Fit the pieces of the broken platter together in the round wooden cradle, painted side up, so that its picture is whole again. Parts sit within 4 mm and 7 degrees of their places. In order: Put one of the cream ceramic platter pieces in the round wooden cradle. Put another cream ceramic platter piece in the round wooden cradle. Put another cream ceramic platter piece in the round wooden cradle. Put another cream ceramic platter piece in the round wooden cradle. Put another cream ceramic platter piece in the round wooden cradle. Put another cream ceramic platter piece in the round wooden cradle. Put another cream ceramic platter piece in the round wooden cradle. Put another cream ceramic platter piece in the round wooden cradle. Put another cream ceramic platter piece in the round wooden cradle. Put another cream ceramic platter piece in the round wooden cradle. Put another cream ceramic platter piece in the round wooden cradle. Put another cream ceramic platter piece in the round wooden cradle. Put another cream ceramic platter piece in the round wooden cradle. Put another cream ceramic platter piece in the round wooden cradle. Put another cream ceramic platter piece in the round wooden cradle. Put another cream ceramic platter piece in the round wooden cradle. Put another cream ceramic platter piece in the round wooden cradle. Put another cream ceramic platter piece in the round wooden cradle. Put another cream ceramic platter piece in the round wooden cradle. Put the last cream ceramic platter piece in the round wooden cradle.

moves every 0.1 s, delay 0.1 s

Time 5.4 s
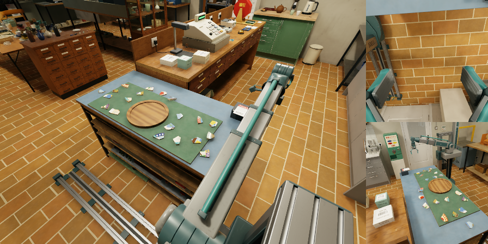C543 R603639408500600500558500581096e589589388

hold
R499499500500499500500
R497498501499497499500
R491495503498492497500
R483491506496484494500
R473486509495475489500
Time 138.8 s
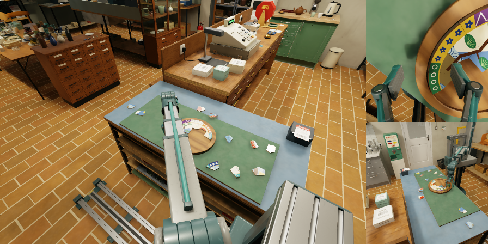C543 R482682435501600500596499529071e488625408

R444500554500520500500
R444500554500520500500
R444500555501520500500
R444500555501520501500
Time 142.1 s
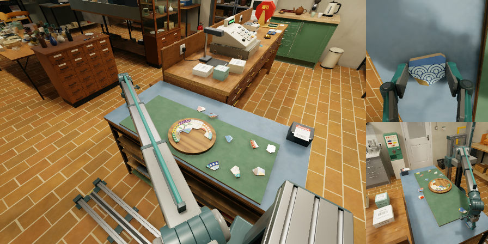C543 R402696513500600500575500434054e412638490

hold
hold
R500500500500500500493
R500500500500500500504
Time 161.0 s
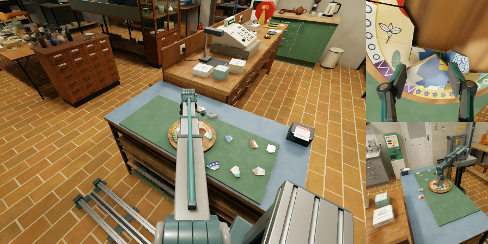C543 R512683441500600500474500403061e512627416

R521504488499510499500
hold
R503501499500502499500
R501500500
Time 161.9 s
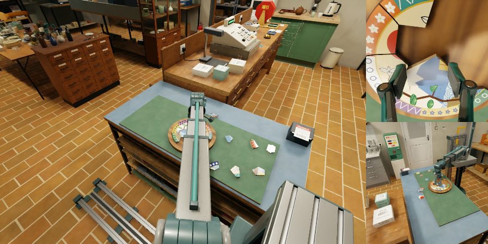C543 R522685436500600500458500409061e520628411

R500506500
R500506500
R500505500
R499505501
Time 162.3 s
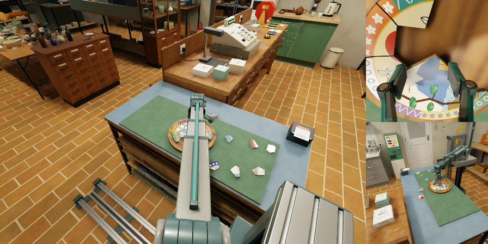C543 R522687436500600500458500409061e520629411

R498505502
hold
hold
R500501500500500501515
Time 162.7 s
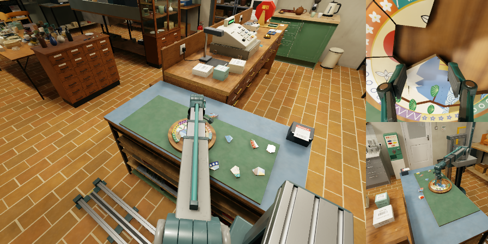C543 R521688436500600500458500409061e519631411

R500500500500500501507
hold
hold
hold
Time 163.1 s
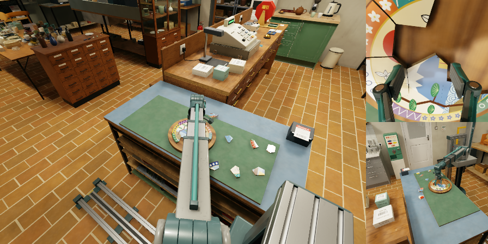C543 R521689436499600500458500409069e520631412

hold
R500496500
R500492500
R501485500
R505480499500501500483
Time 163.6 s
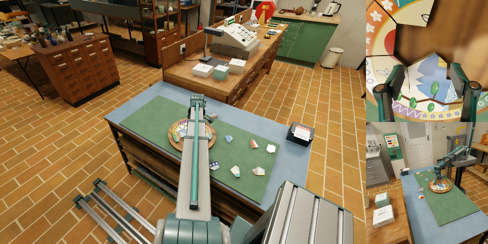C543 R521687436499600500458500409069e520630412

R515482496500505500500
R528489493500509500500
R546496489500514500500
R561499486500519499500
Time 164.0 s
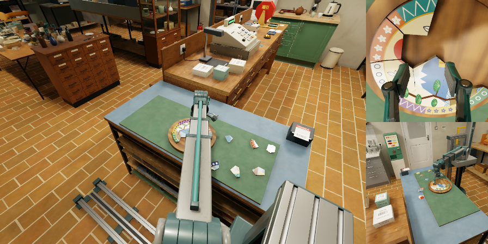C543 R527682435499600500453500412051e523625411

R571499483500522499500
R575500482500524499500
R577500481500524500500
R577500481500524500500
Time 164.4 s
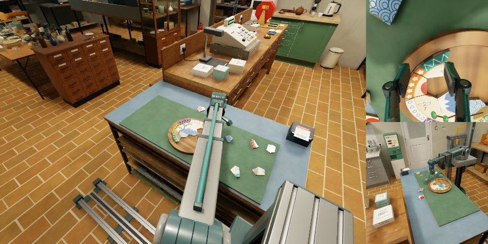C543 R551682429500600500432500427052e542625406

R577500481500524500500
R577500482500524499500
R578500482500524499500
R577500482499524499500
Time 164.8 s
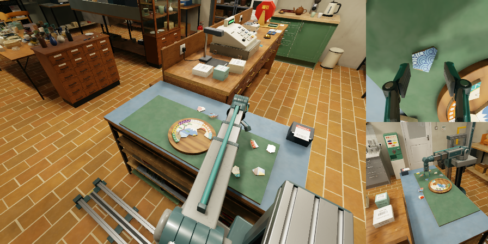C543 R577682423499600500414499449052e564625401

R574501482499522499500
R567503484500520499500
R552508487500516499500
R537512491500512499500
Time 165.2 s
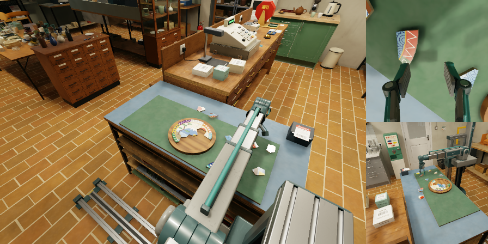C543 R602682417499600500404500472052e586625397

R520513495
R510511498
R502506499500501500500
hold
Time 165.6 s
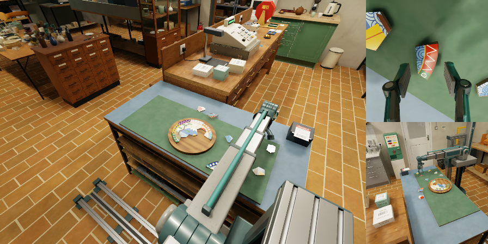C543 R609686416500600500402500480052e594629395

R500500500
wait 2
R500504501
R500509501
R500513501
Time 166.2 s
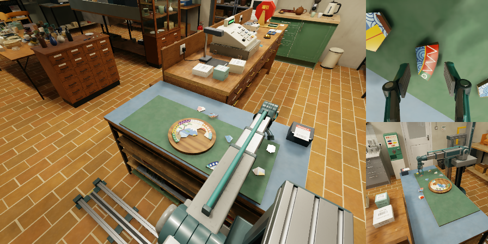C543 R609687416500600500402500481052e594629395

R500515500500500500491
R500513500
R500510500
R500505500
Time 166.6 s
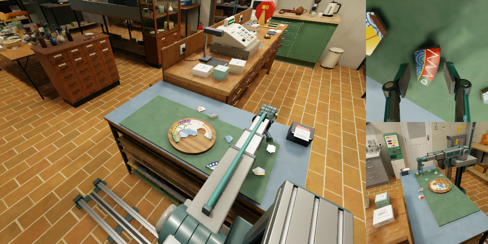C543 R609691416500600500402500481050e594633396

hold
hold
R500500500500500500486
hold
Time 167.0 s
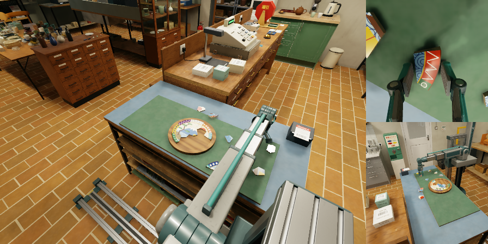C543 R609692416500600500402500481043e594634396

hold
hold
hold
R500500500500500500492
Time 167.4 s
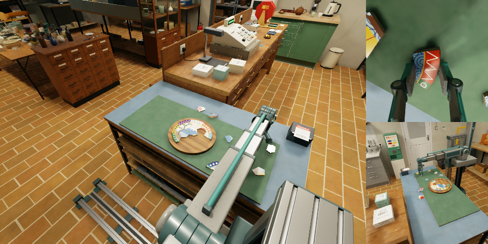C543 R609692416500600500402500481035e594634396

hold
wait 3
R500496500
R500491500
R498482500500499500500
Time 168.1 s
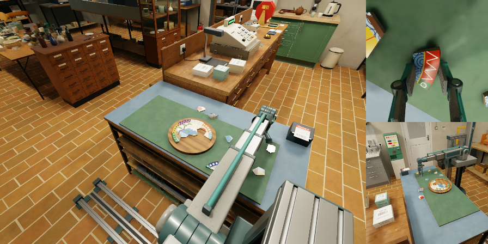C543 R609692416500600500402500481035e594634396

R495474500500498500500
R485475499500495500500
R472481499500492500500
R455489498500487500500
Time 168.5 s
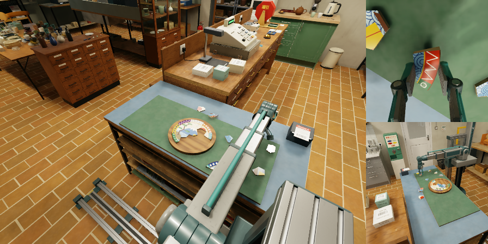C543 R607685416500600500402500478035e593628395

R441495497500484500500
R431499496500481500500
R426500496500479500500
R424500496500479500500
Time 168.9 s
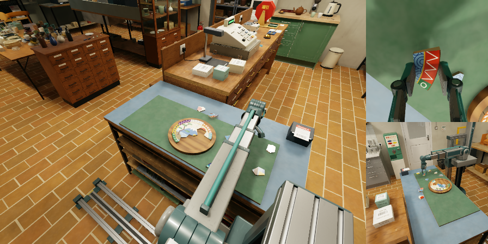C543 R590682415500600500408500462035e577626393

R424500497500478501500
R424500497500479501500
R424500497500478501500
R424500496500479501500
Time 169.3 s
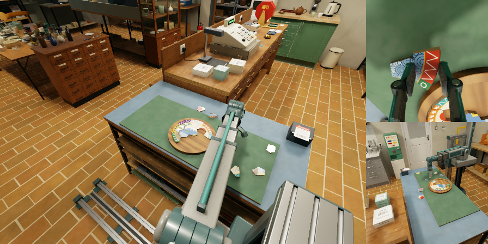C543 R564682414501600500420501440035e554626390

R424499496500479501500
R425499496500479501500
R425500496500478501500
R425500497500478501500
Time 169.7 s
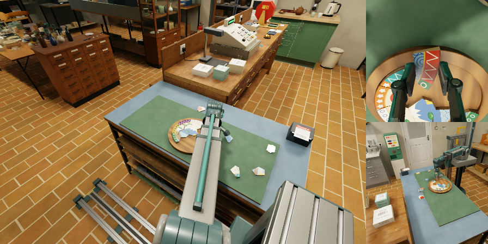C543 R538682412500600500437500422035e532626388

R426500497500479501500
R433502497500482501500
R444503497500484501500
R462504498500489501500
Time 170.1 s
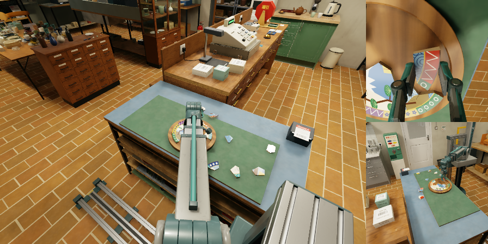C543 R513683411500600500459500409035e512626386

R477504499500493500500
hold
hold
hold
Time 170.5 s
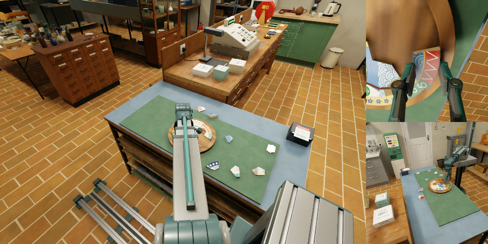C543 R503684410500600500468500405035e504627385

hold
R500501500
R500503500
R499505501
R500506501
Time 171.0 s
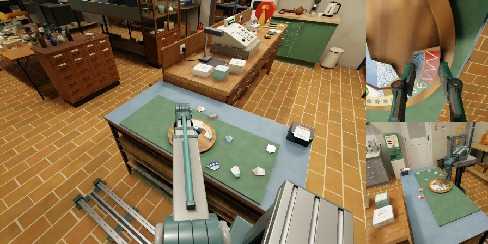C543 R503685411500600500468500405035e504627385

R500506500
R500506500
R499506500
R498505500
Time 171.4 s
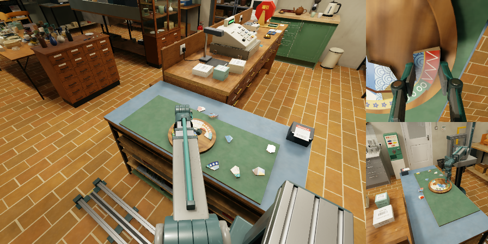C543 R502687411500600500468500405035e504629386

R497504499
R498502499
R499501499500500500515
R500500500500500501507
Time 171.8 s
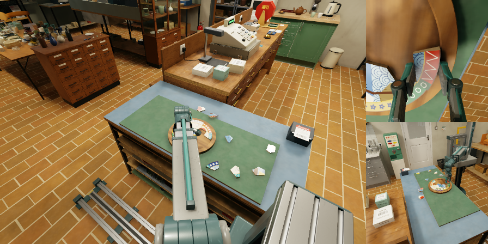C543 R502688410500600500468500405035e503630385

hold
hold
hold
hold
R500496500
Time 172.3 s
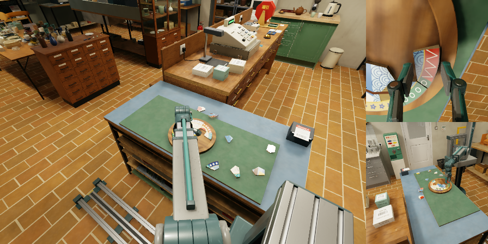C543 R502688411499600500468500405042e503630385

R500492500
R501485500
R505482501500500500535
R515484503500499500500
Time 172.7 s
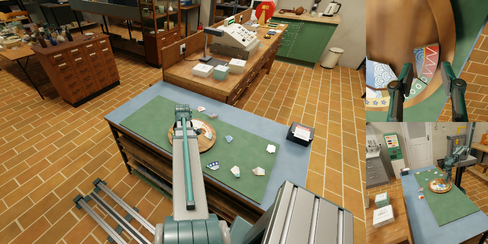C543 R502685411499600500468500405042e503628385

R528491506500498500500
R545497510500497499500
R559499513500496499500
R569500514500495500500
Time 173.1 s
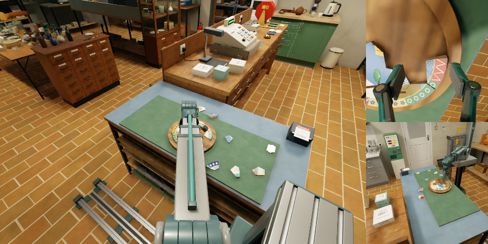C543 R512682413500600500471500404075e510625387

R573500515500494500500
R575500515500494500500
R575500516500494499500
R576500516500494499500
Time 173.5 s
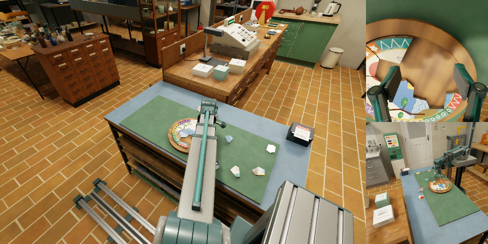C543 R537682418499600500477500403077e530625393

R575500516500494499500
R572502515500495499500
R566504514500495499500
R552510511500496499500
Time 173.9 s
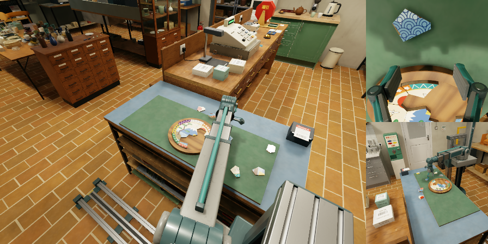C543 R562682423499600500484500401077e551625399

R536515507
R519515504
R508512502
hold
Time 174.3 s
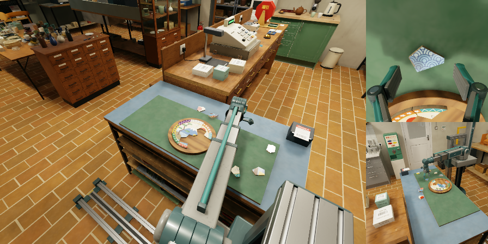C543 R574686426500600500486500401077e564629403

hold
hold
hold
R500504500500499500500
R500509499
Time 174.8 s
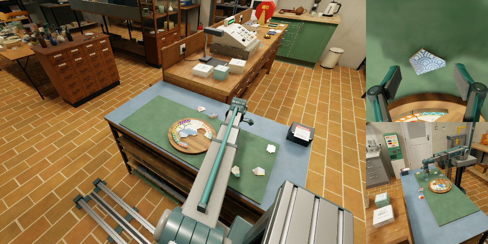C543 R574687426500600500486500401077e564630403

R500513499
R500515499500499500491
R500513500
R500509500
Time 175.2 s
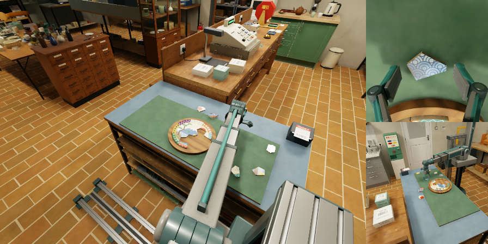C543 R574692426500600500488500401077e564633403

hold
R500502500
hold
R500501500500500500486
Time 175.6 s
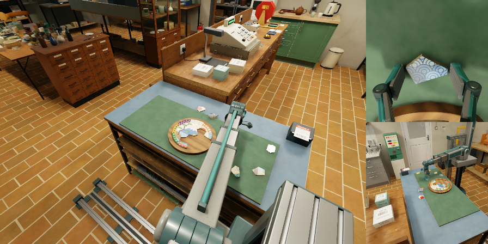C543 R574693426500600500488500401068e564635403

hold
R500500500
hold
hold
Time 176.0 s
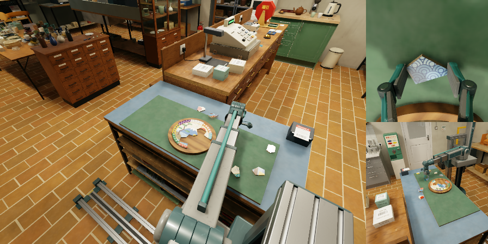C543 R574693426500600500488500401060e564635403

R500500500500500500493
R500500500500500500504
hold
hold
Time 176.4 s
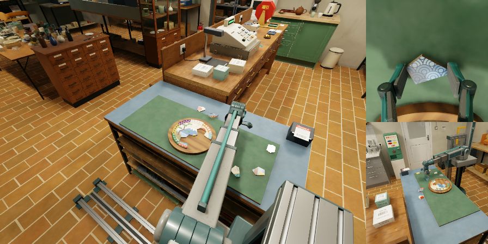C543 R574693426500600500488500401060e564635403

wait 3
R500496500
R500491500
R499482500
R496475500500498500500
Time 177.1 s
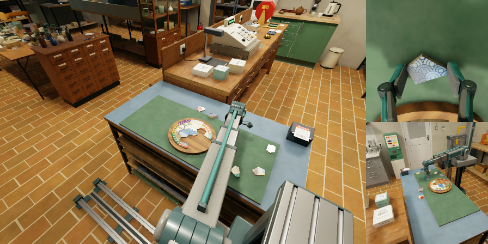C543 R574692426500600500488500401060e564634403

R485475499500493500500
R472480497500487500500
R454489495500480500500
R439495494500474500500
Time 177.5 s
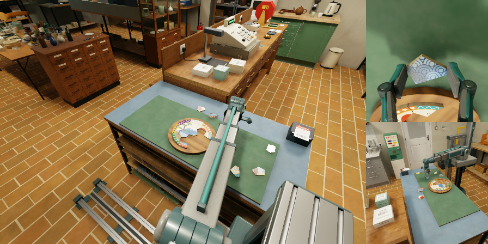C543 R570685426500600500495500400060e560627402

R429499493500469500500
R425500493500467500500
R424500492500466501500
R424500492500466501500
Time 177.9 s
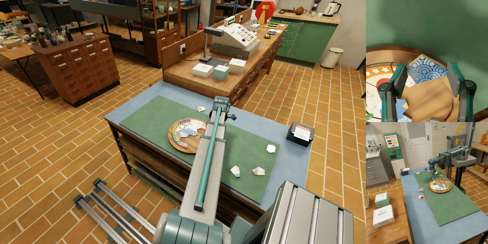C543 R548683423501600500528500404060e541626399

R424500492500466501500
R425500493500467501500
R433502494500470501500
R443503495500475501500
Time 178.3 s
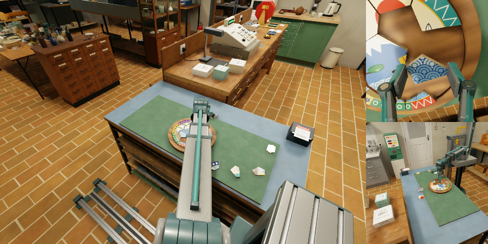C543 R522683421501600500563500422060e520626395

R461504496500483501500
R476504497500490501500
hold
R496501500500498500500
